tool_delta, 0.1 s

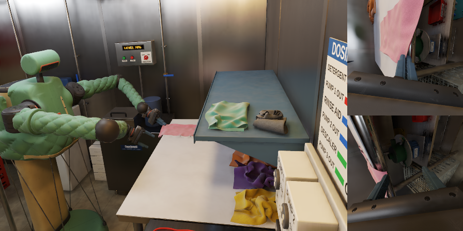R -219 792 1703, 82 57 5, -56 82 -4, 79. L -121 734 1838, 72 47 -50, -39 88 28, 2. Base. Camera 1646, -3 34 94, 100 8 0

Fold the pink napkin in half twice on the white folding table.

R495475492500496497500 L499501500498503501498 B500500500
